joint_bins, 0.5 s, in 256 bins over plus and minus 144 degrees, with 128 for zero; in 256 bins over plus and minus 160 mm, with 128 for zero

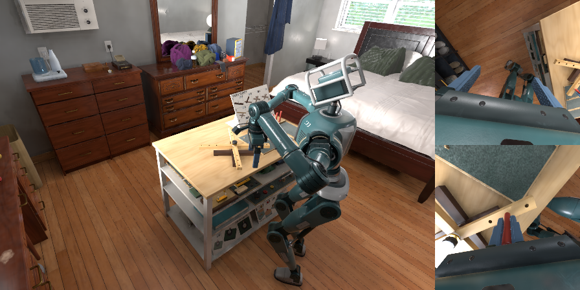R joints 93 52 -103 121 -93 80 146, 380 -193 121, 0 0 -100, -98 -22 0, 13. L joints 167 76 -132 112 -61 115 -121, 309 382 387, 0 0 -100, 39 -92 0, 110. Torso joints 378. Base. Camera 163 1202 978, 29 -78 -55, -93 -36 3

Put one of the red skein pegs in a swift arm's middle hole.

127 128 128 128 127 128 128 64 128 128 128 128 128 128 128 255 128 128 128 128
